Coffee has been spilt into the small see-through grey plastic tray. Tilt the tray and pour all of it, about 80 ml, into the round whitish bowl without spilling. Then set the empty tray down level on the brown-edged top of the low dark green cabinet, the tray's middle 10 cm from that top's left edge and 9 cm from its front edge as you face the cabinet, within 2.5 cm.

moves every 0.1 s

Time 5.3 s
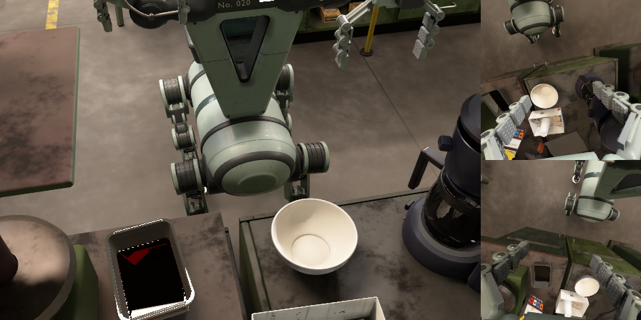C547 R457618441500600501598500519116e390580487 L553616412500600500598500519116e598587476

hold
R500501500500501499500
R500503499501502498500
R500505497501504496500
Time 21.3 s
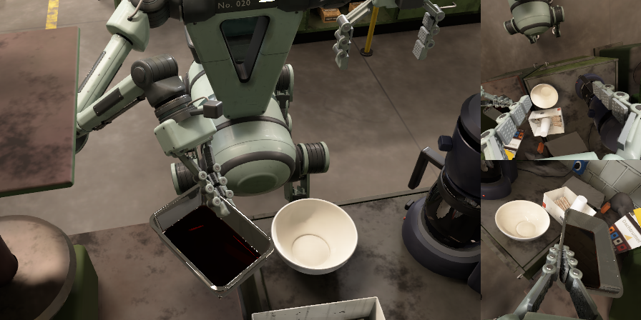C547 R492662377545565439428486432002e406680438 L554616412500600500598500519116e598587476

R506499507500491503500
R506499506499491504500
R506499505499490504500
R506499504499490504500
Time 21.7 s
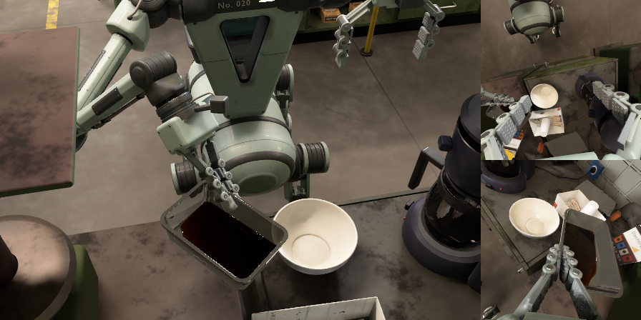C547 R495662380550567445440481422002e406678437 L554616412500600500598500519116e598587476

R506499504499491505500
R506499504499491505500
R506499504498491505500
R506499503498492505500
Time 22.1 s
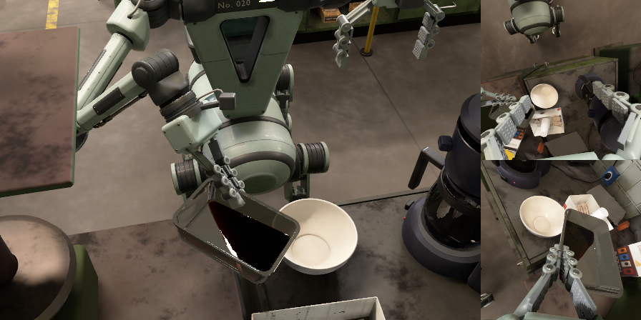C547 R497662381552570451453476415002e407676435 L553616412500600500598500519116e598587476

R506499503498492506500
R506499502498492506500
R505499502498492505500
R505499502498493504500
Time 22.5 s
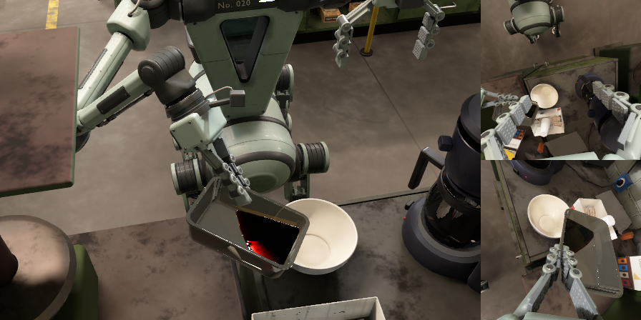C547 R500661382551574456466470411002e410673433 L554616412500600500598500519116e598587476

R504498501497494504500
R503498500497494505500
R502499500497494505500
R502500499497495504500
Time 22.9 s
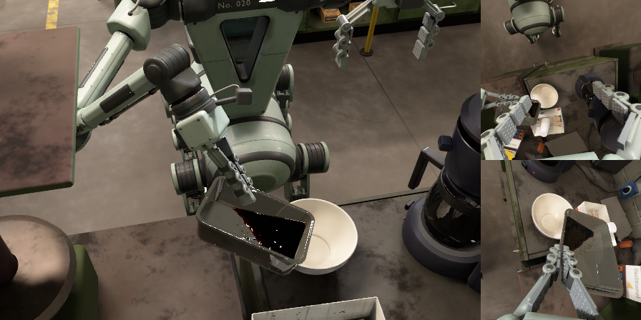C547 R501661382550576457477464410002e411670431 L554616412500600500598500519116e598587476

R501499498498496503500
R500499498498496503500
R500499498498497503500
R501500499498498502500
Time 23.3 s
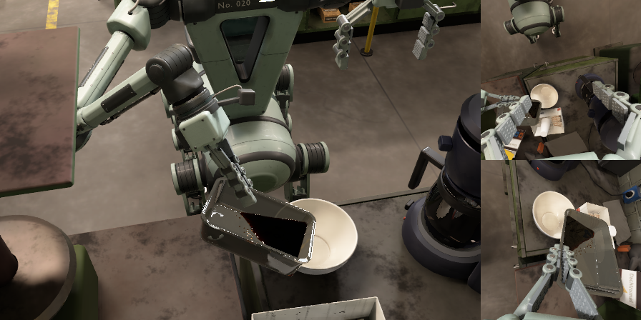C547 R501661381548577458483461409002e412669430 L554616412500600500598500519116e598587476

R501500500498499502500
hold
R500499500
hold
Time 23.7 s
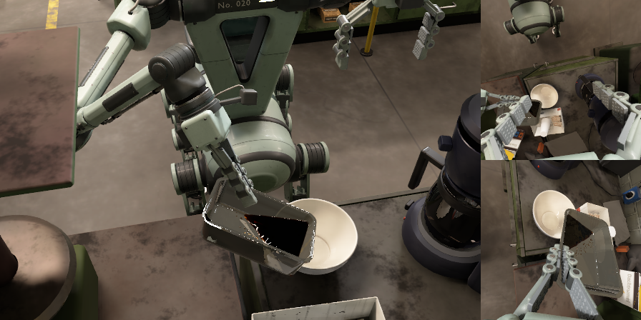C547 R501661381547577457484460410002e412668430 L554616412500600500598500519116e598587476

hold
hold
hold
hold
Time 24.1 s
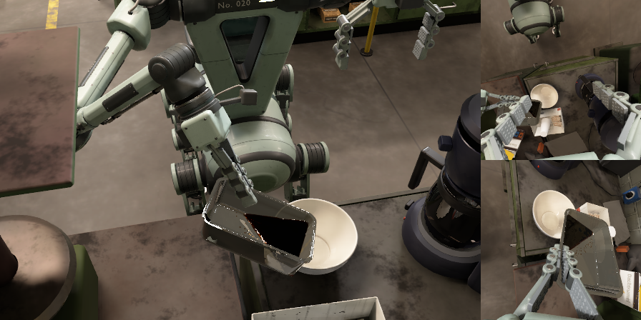C547 R501661381547577457484460410002e412668430 L554616412500600500598500519116e598587476

hold
hold
hold
hold
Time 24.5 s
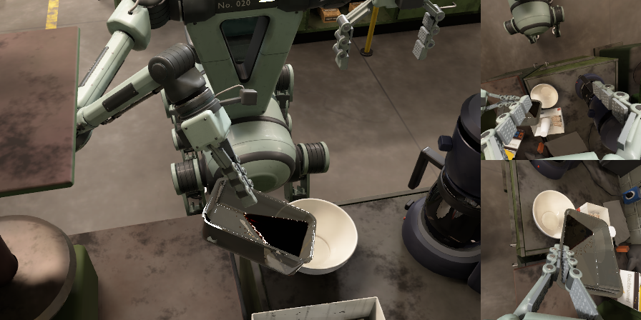C547 R501661381547577457484460410002e412668430 L554616412500600500598500519116e598587476

hold
R500499500499500501500
R500499500499499502500
R500499499499499502500
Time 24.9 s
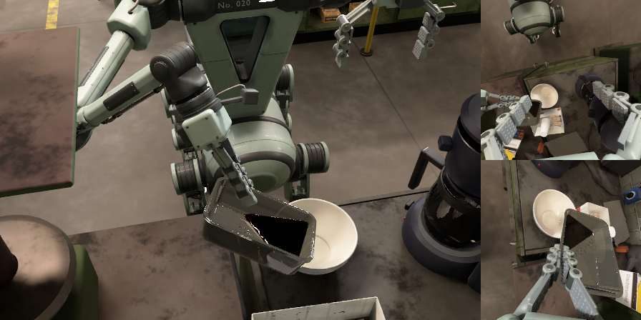C547 R501661381546578457486459410002e413668430 L554616412500600500598500519116e598587476

R500499499498499502500
R500499499497499502500
R500498500498498503500
R500498499498498503500
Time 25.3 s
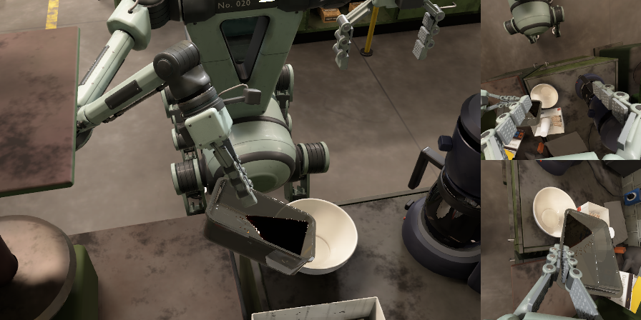C547 R501660381543579456490456411002e413667429 L554616412500600500598500519116e598587476

R501499499498499502500
R501500499498499502500
R501499500498499502500
hold
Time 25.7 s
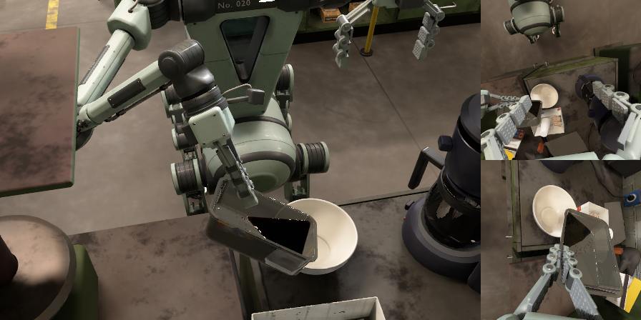C547 R502660381542579455492453412002e414665428 L554616412500600500598500519116e598587476

R500499500499499501500
R500499499498499502500
hold
R501499500499499501500
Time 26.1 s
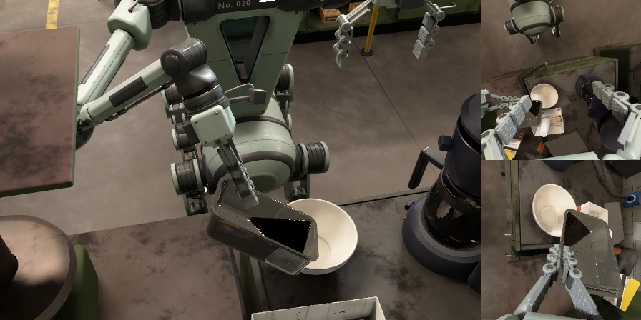C547 R502660380540579454494452413002e414665428 L554616412500600500598500519116e598587476

R500500500499499501500
R500500500499500501500
R500499500499500501500
R500499500499499501500
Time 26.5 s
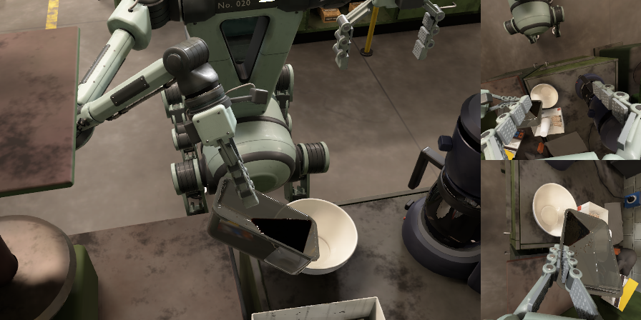C547 R502660380539579453496451413002e415664428 L554616412500600500598500519116e598587476

R500499499499499501500
R500499499498499501500
R501500500
R501500500499500501500
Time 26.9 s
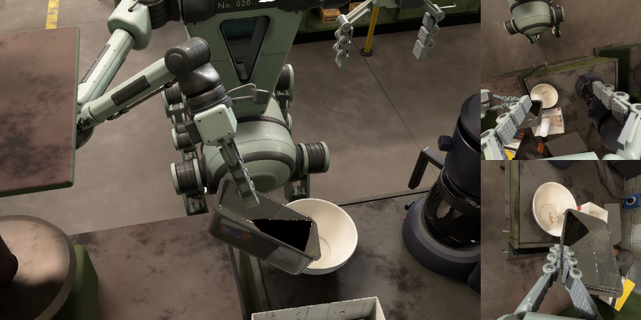C547 R502660380538579452498449414002e415664428 L554616412500600500598500519116e598587476

R500499500499500502500
R500499500499499501500
R500499500499499501500
R500499500498499501500
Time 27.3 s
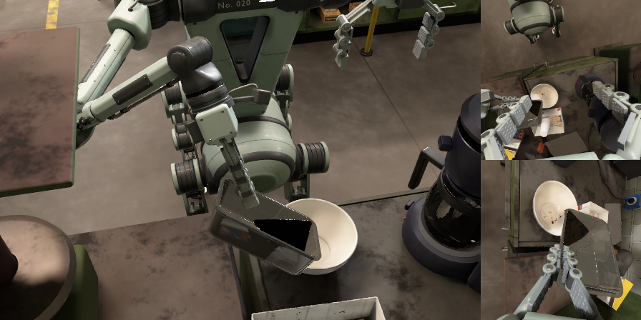C547 R502660380537579452500448415002e415663427 L553616412500600500598500519116e598587476

R501499500498499501500
R500500500499499501500
R500500500499500502500
R501499500498500502500
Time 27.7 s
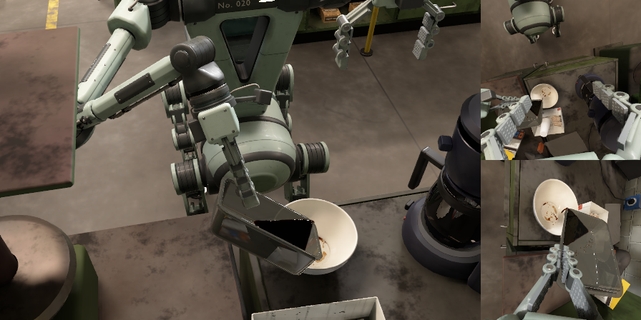C547 R502660380535579450502446416002e415662427 L554616412500600500598500519116e598587476

R501498500498499501500
R500499500499499501500
R500499500499499501500
R501500500498499502500
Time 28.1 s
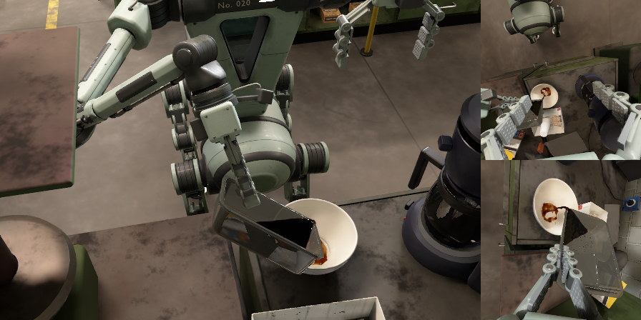C547 R503660380534579449504445417002e416662427 L554616412500600500598500519116e598587476

R501500500498499502500
R500499499498499502500
hold
R500499500499499501500
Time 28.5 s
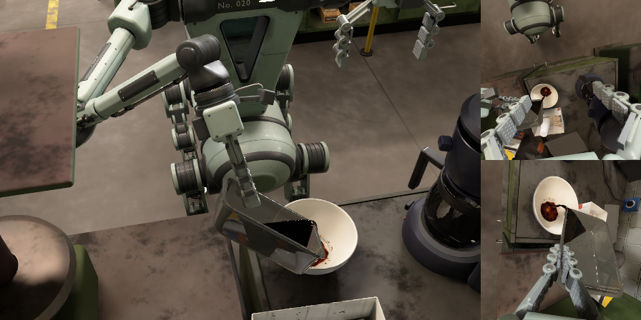C547 R503659379533579448507443418002e416661426 L554616412500600500598500519116e598587476

R501499500498499502500
R501499500498499502500
R501499501498499502500
R501500500498498502500
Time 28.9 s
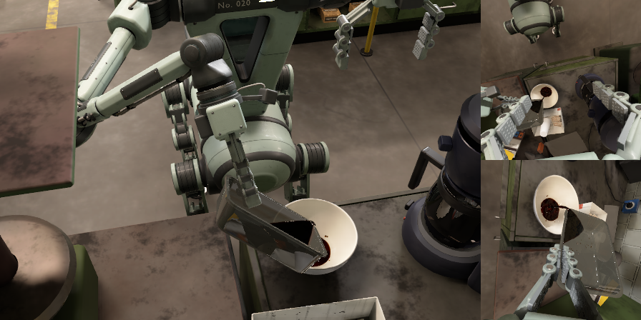C547 R503659380531579446511441420002e417660426 L553616412500600500598500519116e598587476

R501499500498498502500
R500499499498499502500
R500499499498499502500
R501499500498499502500
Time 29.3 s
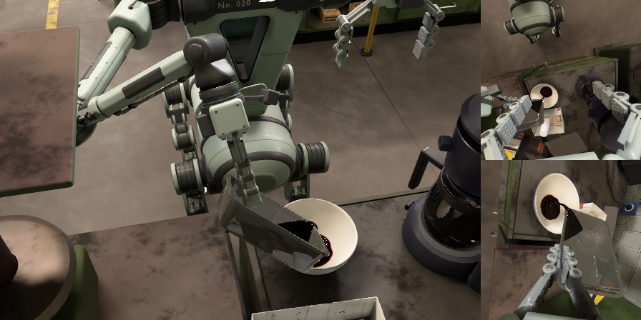C547 R503659379529578445514440422002e417659426 L554616412500600500598500519116e598587476

R501499500
R500499500499500501500
hold
R500500500
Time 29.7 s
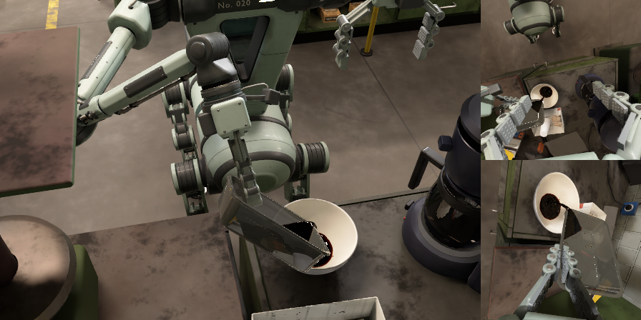C547 R503659379528578444515439422002e417659425 L554616412500600500598500519116e598587476

hold
hold
hold
hold
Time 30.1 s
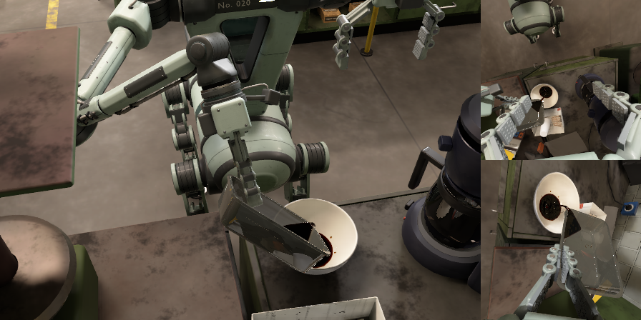C547 R503659379528578444515439422002e417659425 L554616412500600500598500519116e598587476

hold
hold
hold
hold
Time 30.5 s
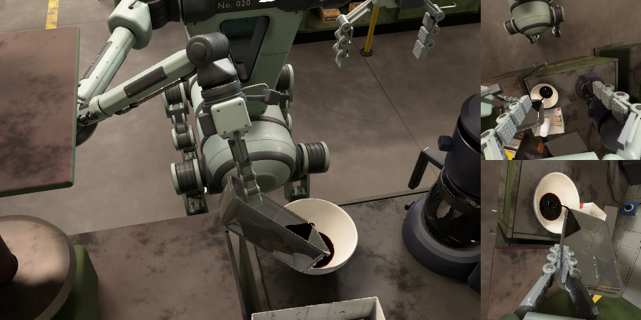C547 R503659379528578444515439422002e417659425 L554616412500600500598500519116e598587476

hold
hold
hold
hold
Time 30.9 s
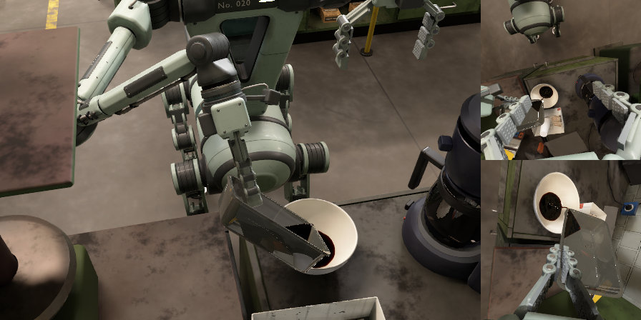C547 R503659379528578444515439422002e417659425 L554616412500600500598500519116e598587476

hold
hold
hold
hold
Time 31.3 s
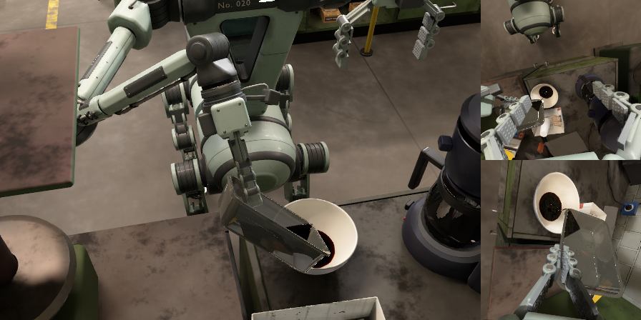C547 R503659379528578444515439422002e417659425 L554616412500600500598500519116e598587476

hold
hold
hold
hold
